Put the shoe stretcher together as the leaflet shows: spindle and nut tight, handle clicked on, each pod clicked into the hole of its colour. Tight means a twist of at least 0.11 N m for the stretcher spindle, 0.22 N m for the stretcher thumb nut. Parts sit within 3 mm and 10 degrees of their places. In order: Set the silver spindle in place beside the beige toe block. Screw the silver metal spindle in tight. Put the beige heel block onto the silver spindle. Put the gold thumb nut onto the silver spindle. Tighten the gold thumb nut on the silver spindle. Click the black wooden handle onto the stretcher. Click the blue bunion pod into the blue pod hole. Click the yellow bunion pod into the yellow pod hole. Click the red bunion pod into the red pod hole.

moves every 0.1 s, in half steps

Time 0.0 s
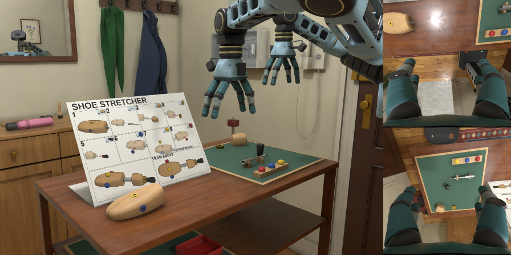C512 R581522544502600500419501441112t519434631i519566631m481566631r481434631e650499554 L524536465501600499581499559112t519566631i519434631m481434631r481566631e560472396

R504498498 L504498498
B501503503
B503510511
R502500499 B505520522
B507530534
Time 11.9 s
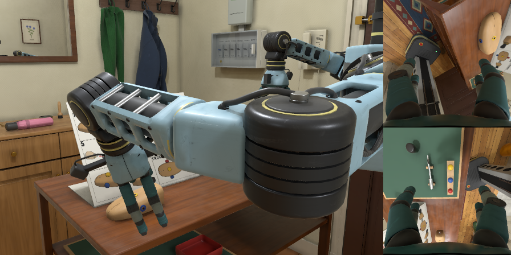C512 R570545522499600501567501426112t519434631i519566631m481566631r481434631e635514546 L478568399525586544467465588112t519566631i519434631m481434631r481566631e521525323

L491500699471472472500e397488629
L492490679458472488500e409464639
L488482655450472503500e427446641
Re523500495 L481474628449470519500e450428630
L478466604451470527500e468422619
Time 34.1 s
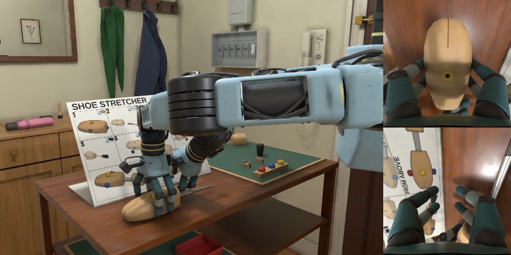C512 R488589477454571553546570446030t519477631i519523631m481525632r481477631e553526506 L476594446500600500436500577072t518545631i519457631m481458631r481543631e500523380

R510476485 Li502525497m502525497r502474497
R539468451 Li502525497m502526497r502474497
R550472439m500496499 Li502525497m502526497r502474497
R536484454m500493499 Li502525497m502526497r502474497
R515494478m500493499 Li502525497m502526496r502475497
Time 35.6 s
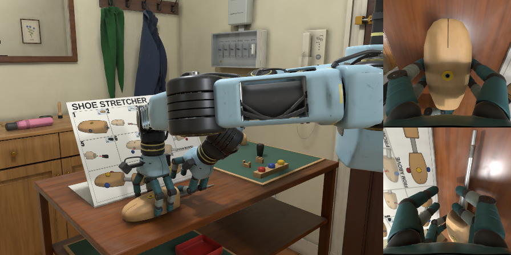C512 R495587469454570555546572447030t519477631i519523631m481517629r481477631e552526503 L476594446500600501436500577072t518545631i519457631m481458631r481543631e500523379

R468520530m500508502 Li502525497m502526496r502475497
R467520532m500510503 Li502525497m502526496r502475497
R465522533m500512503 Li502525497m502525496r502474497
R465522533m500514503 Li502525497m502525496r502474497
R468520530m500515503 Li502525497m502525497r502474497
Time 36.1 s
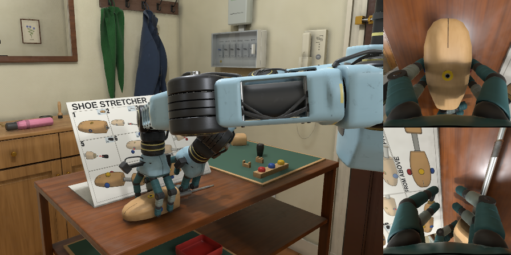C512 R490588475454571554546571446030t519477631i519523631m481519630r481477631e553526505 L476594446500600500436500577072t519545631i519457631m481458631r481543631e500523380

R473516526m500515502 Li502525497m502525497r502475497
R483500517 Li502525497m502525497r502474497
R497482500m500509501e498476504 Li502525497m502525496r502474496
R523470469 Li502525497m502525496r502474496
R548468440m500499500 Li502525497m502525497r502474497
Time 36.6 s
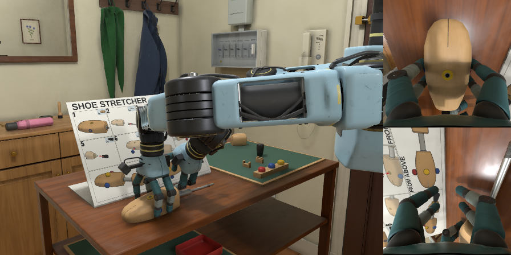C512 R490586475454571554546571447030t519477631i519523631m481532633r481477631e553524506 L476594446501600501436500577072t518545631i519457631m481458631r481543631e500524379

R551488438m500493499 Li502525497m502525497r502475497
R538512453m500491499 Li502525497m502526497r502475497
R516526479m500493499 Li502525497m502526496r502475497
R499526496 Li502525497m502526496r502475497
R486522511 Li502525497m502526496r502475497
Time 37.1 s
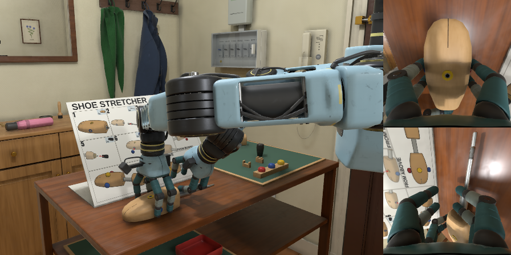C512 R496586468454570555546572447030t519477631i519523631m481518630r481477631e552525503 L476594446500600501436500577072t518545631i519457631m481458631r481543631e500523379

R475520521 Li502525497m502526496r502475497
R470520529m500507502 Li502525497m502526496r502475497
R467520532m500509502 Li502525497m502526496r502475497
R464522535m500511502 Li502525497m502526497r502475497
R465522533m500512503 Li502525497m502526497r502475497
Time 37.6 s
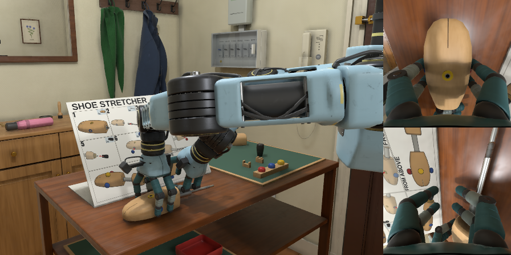C512 R491588473454571554546571447030t519477631i519523631m481518629r481477631e552525505 L476594446500600500436500577072t518545631i519457631m481458631r481543631e500523380

R468522533m500513503 Li502525497m502526497r502475497
R471518530m500512503 Li502524497m502525496r502474497
R478502518m500510502 Li502524497m502525496r502474497
R493484498 Li502524497m502525497r502474497
R523472467 Li502525497m502525497r502474497
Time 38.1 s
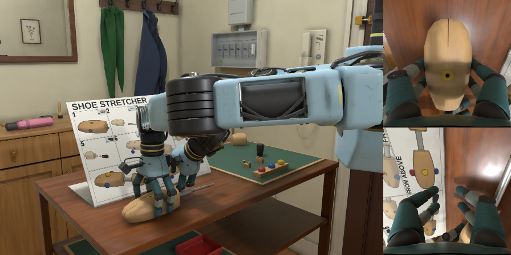C512 R488588477455571554546570446030t519477631i519523631m481530632r481477631e553525506 L476594446500600500436500577072t518545631i519457631m481458631r481543631e500524379

R550468436503500500500m500498499 Li502525497m502525497r502474497
R551480429493500493500m500494499 Li502525497m502525497r502474497
R537498434485500484500m500493499 Li502524497m502525497r502474497
R521514447474502475500 Li502524497m502526496r502474497
R512524452467502471500 Li502524497m502526496r502475497
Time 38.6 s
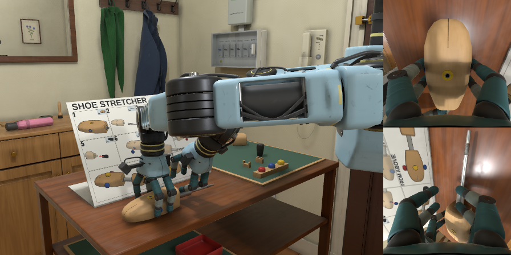C512 R496584465459577549551564442030t519477631i519523631m481525632r481477631e552525504 L476594446500600501436500577072t518545631i519457631m481458631r481543631e500524379

R505532468469500474500 Li502525497m502525497r502474497
R498536483479500481500 Li502525497m502525497r502474497
R493530496488500490500 Li502524497m502525497r502474497
Li502524497m502525496r502474496
Li502525497m502525496r502474496
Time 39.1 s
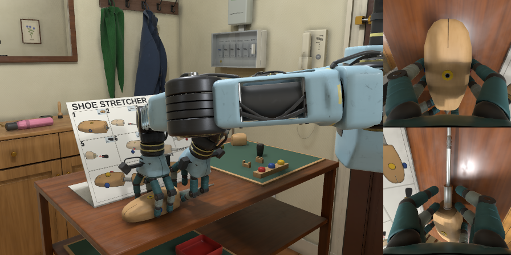C512 R497590461469588537557548434030t519477631i519523631m481524632r481477631e552528504 L476594446500600501436500577072t518545631i519457631m481458631r481543631e500523379

Li502525497m501525497r501474497
Li501525497m501525497r501475497
Li501525497m501525497r501475497
R496510498 Li501525497m501525497r501475497
R493518501501502499500 Li501525497m501525497r501474497
R493522501 Li501525497m501525497r501474497
Li501525497m501525497r501475497
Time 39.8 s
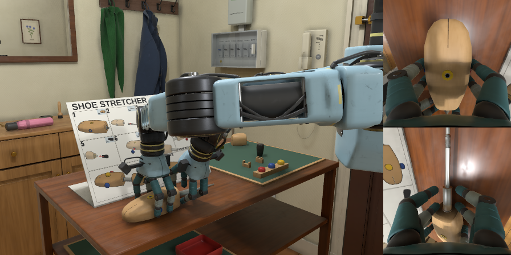C512 R497592462470588538557548433030t519477631i519523631m481524632r481477631e552529504 L476594446500600501436500577072t518545631i519457631m481458631r481543631e500523379

R496510498500502500500 Li501525497m501525497r501475497
R496506498 Li501525497m501525497r501475497
Li501525497m501525497r501474497
Li501525497m501525497r501474497
Rt500504500i500494499m500494499r500505500 Li501525497m501525497r501475497
Li501525497m501525497r501475497
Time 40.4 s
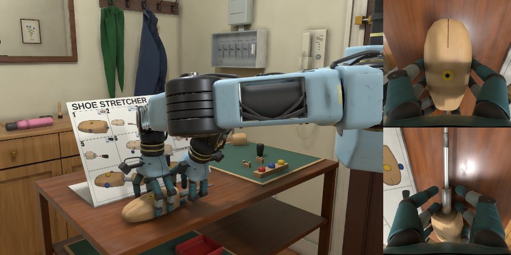C512 R497592462470588538556548433028t519478631i519522631m481523631r481478631e552529503 L476594446500600501436500577072t518545631i519457631m481458631r481543631e500523379

Ri500494500m500494500 Li501525497m501525497r501475497
Rt500504500i500495500m500495500r500505500 Li501525497m501525497r501474497
Rt500504500i500496500m500496500r500504500 Li501525497m501525497r501474497
Ri500495500m500495500r500504500 Li501525497m501525497r501475497
Rt500504500i500495500m500495500r500499500 Li501525497m501525497r501475497
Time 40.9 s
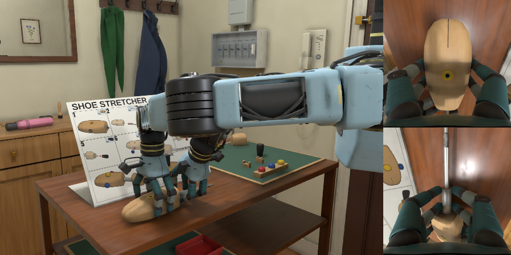C512 R497592462470588538556548433016t519483631i519515631m481515631r481484631e552529503 L476594446500600501436500577072t518545631i519457631m481458631r481543631e500523379

Rt500499500i500499500m500499500r500501500 Li501525497m501525497r501475497
Rt500506498i500490496m500490496r500511496 Li501524497m501526496r501475497
Rt500512495i500481491m500481491r500521491 Li501524497m501526496r501475497
Rt500517493i500475487m500476487r500526487 Li501525497m501525497r501475497
Li501525497m501525497r501474497
Rr500524488 Li501525497m501525497r501474497
Li501525497m501525497r501475497
Li501525497m501525497r501475497
Li501525497m501525497r501475497
Li501524497m501525497r501474497
R496502498497500497500 Li501524497m501525497r501474497
R497502500494500494500 Li501525497m501525497r501474497
R496502501488500490500 Li501525497m501525497r501475497
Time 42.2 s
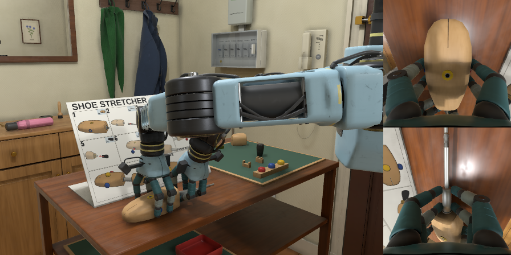C512 R497592462472589536557546432012t519486630i519513631m481513631r481486630e552529503 L476594446501600501436500577072t518545631i519457631m481458631r481543631e500523379

R496502501483500485500 Li501525497m501525497r501475497
R494502503479500481500 Li501524497m501525497r501475497
R494502503478500480500 Li501524497m501525497r501475497
R494502503475500480500
R494502503475500480500 Li501525497m501525497r501475497
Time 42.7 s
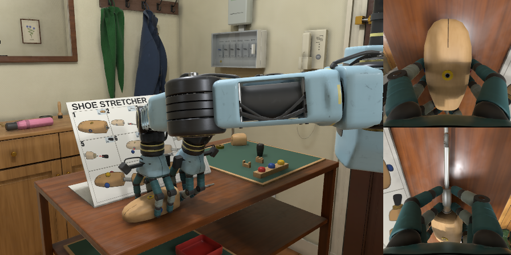C512 R496592462482595524561530427012t519486630i519514631m481513631r481486630e554530506 L476594446501600501436500577072t518545631i519457631m481458631r481543631e500524379

R494502503475500480500
R494504503476500478500
R493504501476500478500t500513494i500475486m500475487r500522489
R494504500476500478500
R494504500476500481500
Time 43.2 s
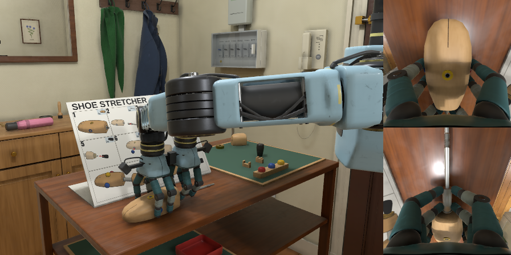C512 R496592463495600507564509423011t519487629i519514631m481514631r481487630e554532507 L476594446501600500436500577072t518545631i519457631m481458631r481543631e500524379

R494504500476500481500 Li501524497m501525497r501474497
R493506501478500480500
R493506501476500478500
R494506500479500481500
R494506500483500485500t500512496i500473485r500521491
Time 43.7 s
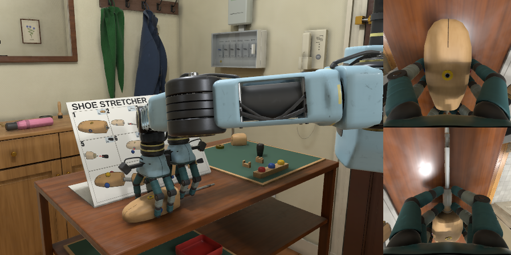C512 R496592463508599491563488424011t519487629i519514631m481514631r481487629e554534506 L476594446501600500436500577072t518545631i519457631m481458631r481543631e500524379

R496506498489500488500
R496506498490500490500
R494508500492500491500
R493508498492500491500
R493508498492500491500
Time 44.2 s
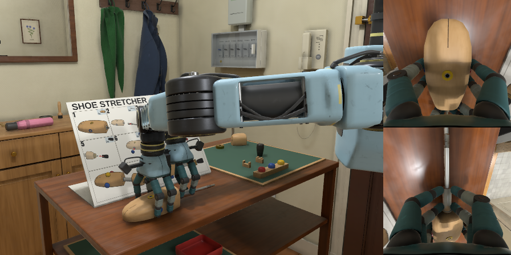C512 R496592463514597483562477425010t519487629i519514631m481513631r481487630e554534504 L476594446500600500436500577072t518545631i519456631m481458631r481543631e500523379

R493508498493498493500
R493508498493500493500
R494508497493500493500
R493508498492500491500
R493508498492500491500
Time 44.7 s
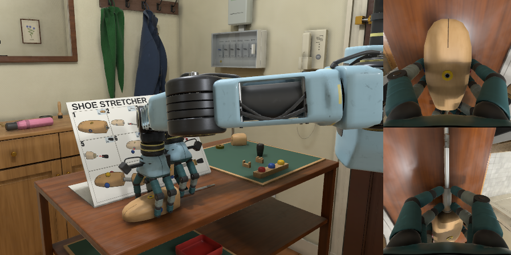C512 R496591463518596478561472426010t519487629i519514631m481513631r481487630e553535502 L476594446501600500436500577072t518545631i519456631m481458631r481543631e500523379

R493508498492500491500
R493508498492500491500
R493508498492498491500
R492508497492500494500
R492508497492500494500
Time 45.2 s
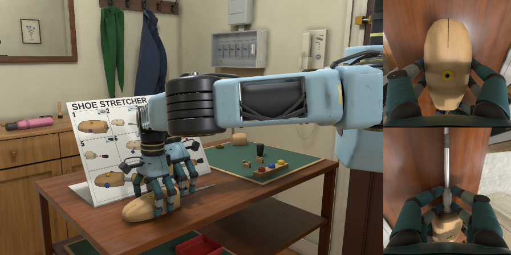C512 R495591464523593472559464428010t519487629i519513631m481513631r481487630e552535499 L476594446500600500437500577072t518545631i519456631m481458631r481543631e500523379

R490508498492500494500
R490510498490500490500
R486510500485500487500m500475486
R484512498485500487500
R486512497488500490500
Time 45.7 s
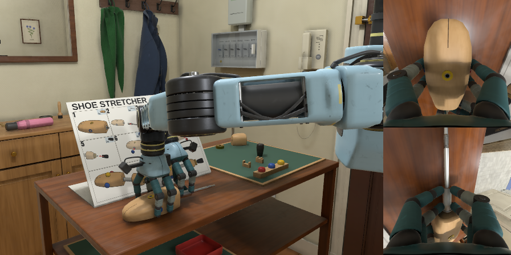C512 R495591464529589464556454432009t519488629i519513630m481513631r481487630e551534494 L476594446500600500437500577072t518545631i519456631m481458631r481543631e500523379

hold
hold
hold
Rt500511496r500520492
R486512497t500507498i500480490m500480490r500514495
R484512498497500497500t500503500i500487494m500487494r500508498
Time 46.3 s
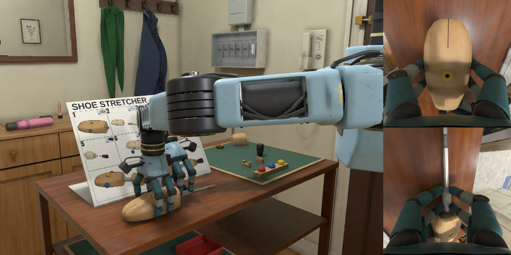C512 R495591464530588462556452432008t519487630i519511629m481511629r481487630e550533491 L476594446500600500437500577072t518545631i519456631m481458631r481543631e500523379

R483514500496500496500t500500501i500495498m500495498r500504499
R486526538497518489500t500501500
R488520525493510490500m500495498
R490510496493496496500
Rt500502499i500494499r500504499
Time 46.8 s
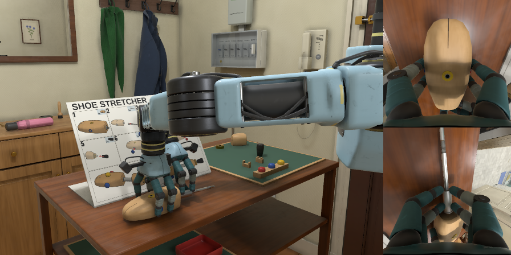C512 R496591465532584457552446434009t519486630i519511629m481513630r481487630e550533489 L476594446500600500436500577072t518545631i519457631m481458631r481543631e500523379

R483508485499490499500i500496499m500492498
R485510490m500496499r500507497
R485510490500498497500r500508497
hold
R483510494
hold
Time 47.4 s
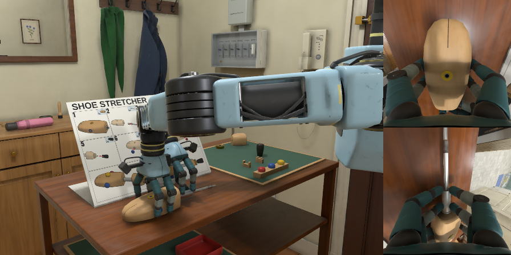C512 R497591465533584457553445435009t519486630i519511630m481512630r481486630e549533488 L476594446500600501437500578072t518544631i519456631m481457631r481542631e499523379

hold
R475480465503480509500t500501500i500498500m500499500r500504499
R474500478505490509500t500499500i500499500m500500499r500499500
R475506499520500512500t500498500i500502500m500503500r500499500
R486516511532508519500t500496500i500506500m500505500r500498499 Lt501486499i500526497m500527496r500477496
R494510508546506531500t500493500i500510500m500509501r500493500
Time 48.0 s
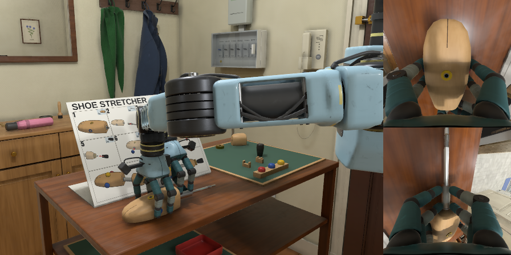C512 R495590463529589466558455432013t519483630i519512630m481513629r481484630e550533492 L476594446500600501437500577072t518544631i519455631m481456631r481541631e500523379

R500502494560500548500i500510501m500508502r500494501
R506500486569498558500t500496500i500510501m500507501
R506500480572496561500i500505501r500498501
R505502479564496555500
R500504480550498544500m500502500r500499500
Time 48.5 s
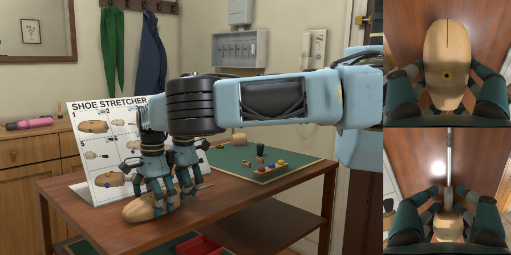C512 R495591463493599511564513424030t519477631i519523631m481522631r481478631e554530506 L476594446500600501436500577072t519544631i519456631m481457631r481542631e500523379

R499504484535498531500
R497504489519500517500
R497502491510498507500
R497502494m500500501
hold
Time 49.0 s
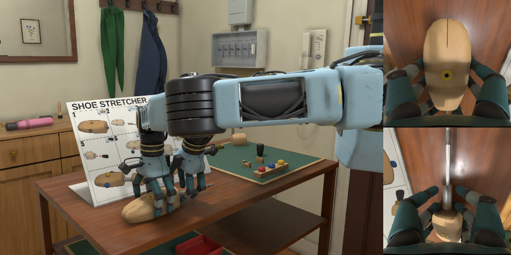C512 R496591461479594527561534429030t519477631i519523631m481523631r481476631e553528505 L476594446500600501436500577072t519544631i519456631m481457631r481542631e500523379

hold
R500510503500502500500
R503518509501504501500m500501500r500501500
R504518510
hold
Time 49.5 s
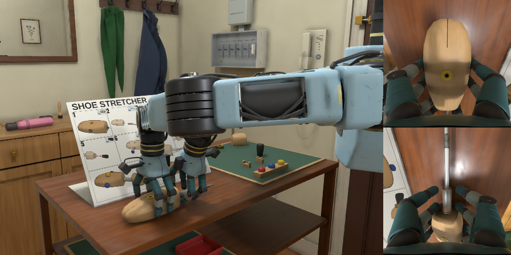C512 R497592462479594528560535428030t519477631i519523631m481523631r481477631e553529506 L476594446500600501436500577072t519544631i519456631m481457631r481542631e500523379

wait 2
Rm500499500
hold
Rt500504501i500496500m500494500r500505500
hold
Rt500504500i500496500m500494500r500505500
Rt500506500i500496500m500494500r500505500
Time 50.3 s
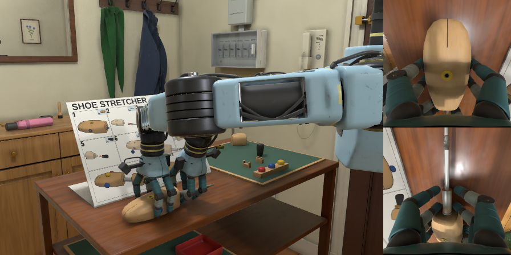C512 R497593463479594528560535428024t519481631i519520631m481519631r481481631e553529506 L476594446500600501436500577072t519544631i519456631m481457631r481542631e500523379

Rt500506500i500496500m500494500r500505500
Ri500496500m500494500r500505500
Rt499500500i500496501m500499500r500505500
Rt500500499i500495500r500500499
Rt500509497i500491497m500487495r500511496
Rt500516493i500481491m500477489r500521490
Rt500521490i500473485m500469483r500529484
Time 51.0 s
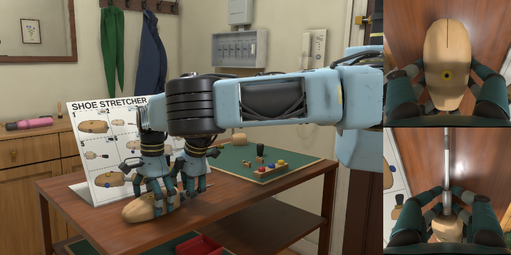C512 R497593463479594528560535428012t519486631i519515631m481514631r481486631e553529506 L476594446500600501436500577072t519544631i519456631m481457631r481542631e500523379

hold
R497504497t500519491r500527485
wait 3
R496504498496500496500
R493504498490500493500
R493504498485500487500
R494502500482500484500
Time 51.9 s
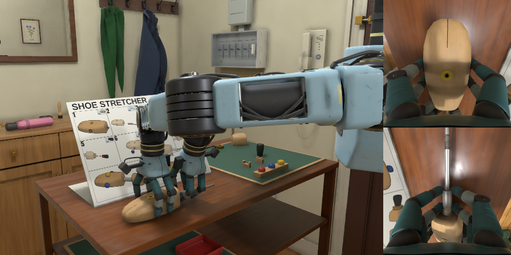C512 R497593463482595524561530427011t519487630i519514631m481513631r481487631e554529506 L476594446500600501436500577072t519544631i519456631m481457631r481542631e500523379

R494502500481500483500
R493504498479500484500
R493504498482500487500t500518492i500473484r500526486
R493504498486500488500
R494504497489500491500
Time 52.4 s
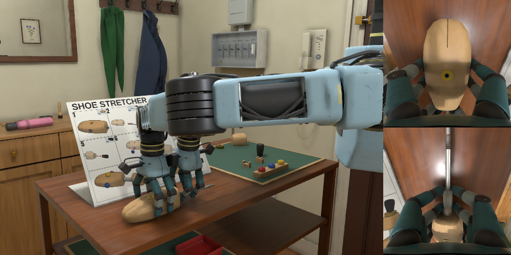C512 R496593463492599512563514424011t519488630i519516631m481514632r481488630e554531507 L476594446501600500436500577072t519544631i519456631m481457631r481542631e500523379

R496504498500500500500 L496502498500500500500
Rt500516493i500471483r500525487
hold
L496502501
hold
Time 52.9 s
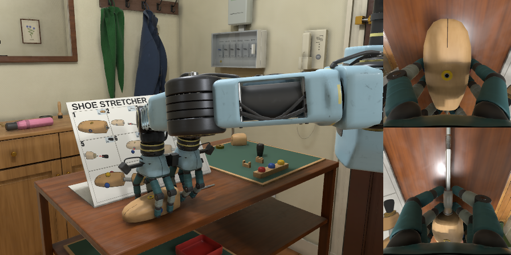C512 R496593463491599512563515424011t519488630i519516631m481515632r481488630e554531508 L476594446501600500436500577072t519544631i519456631m481457631r481542631e500523379

Rt500515494i500472484m500470483r500523489
R499486499t500507498i500485494m500485494r500511496
R501460499t500499500i500501500m500501500r500499500
R511430517499502499500t500498500i500503500m500502500r500498500
R524410549499504499500t500496500i500504500m500504500r500496500
R542420587497506497500t500488500i500511500m500513499r500488500
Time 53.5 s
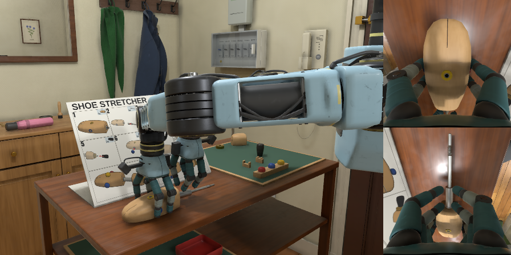C512 R498583465491599511563514423016t519486630i519518631m481517632r481486630e556527512 L476594446501600500436500577072t519544631i519456631m481457631r481542631e500523379

R558444616497508497500t500476501i500522500m500523499r500476501
R570470632497510497500t500471501i500527500m500528499r500470501
R577486636497510497500m500521499
R579494638496512496500i500512499
R577500636497512494500
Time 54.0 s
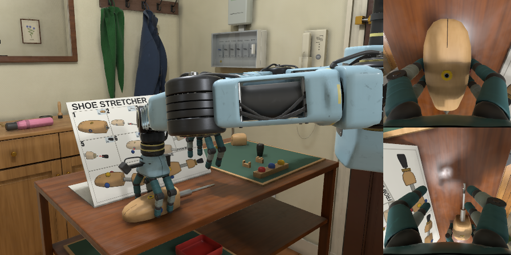C512 R513575490492599509558512419074t519455631i519545632m481545631r481456631e573523534 L476594446500600500436500577072t519544631i519456631m481457631r481542631e500523379

R576504638497514494500
R577504639497514494500
R576504643496514496500
R574504645496514496500
R569504647496514496500
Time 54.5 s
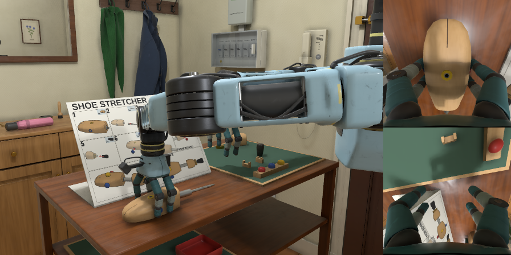C512 R527575516494600507551509414077t519454631i519547631m481547631r481454631e598523546 L476594446500600500436500577072t519544631i519456631m481457631r481542631e500523379

R562504651497514494500
R553504654497514494500
R547504657497514497500
R542504659497514497500
R537504661497514497500e552482503
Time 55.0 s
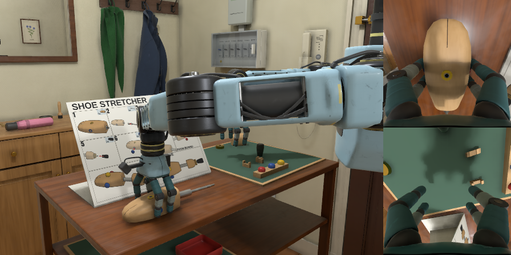C512 R540575547497600504542505410077t519454631i519547631m481547631r481454631e615521549 L476594446500600500436500577072t519544631i519456631m481457631r481542631e500523379

R533506662499514496500e531484501
R529506663500514497500e514488500
R527506662500512497500e497498500
R530506662500510497500
R529506655500510497500
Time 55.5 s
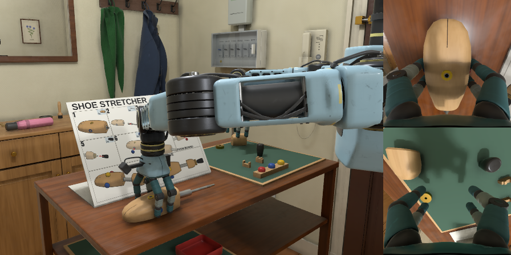C512 R548576582499600501533501406077t519454631i519547631m481547631r481454631e613520549 L476594446500600500436500577072t519544631i519456631m481457631r481542631e500524379

R528510645501508499500
R523516622
R516520595504504499500
R508518564
hold
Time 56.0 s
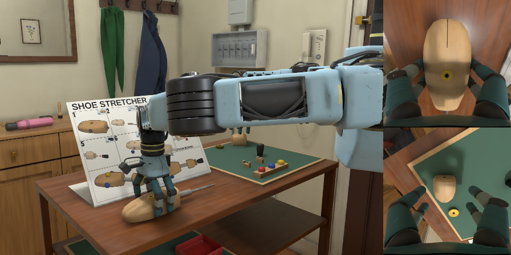C512 R554579605500600500530500404077t519454631i519547631m481547631r481454631e597522546 L476594446500600500436500577072t519544631i519456631m481457631r481542631e500524379

R495506518
hold
hold
hold
R497502506
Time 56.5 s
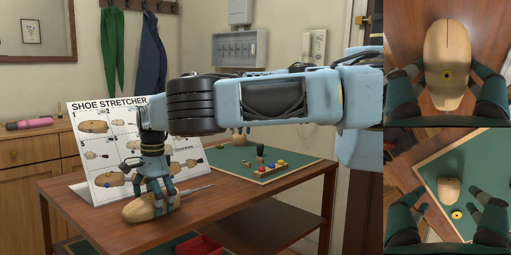C512 R554579607500600501529501404077t519454631i519547631m481547631r481454631e595522546 L476594446500600500436500577072t519544631i519456631m481457631r481542631e500524379

R506502506500502500500 L497502506501502499500 B501499504
R522502506500504500500 L501502513501504499500 B501498509
R534502507500506500500 L502502520501506499500 B502497513
R541504508499508499500 L505502523500506500500 B502497514
R536502507 L505502523500506500500 B502498513
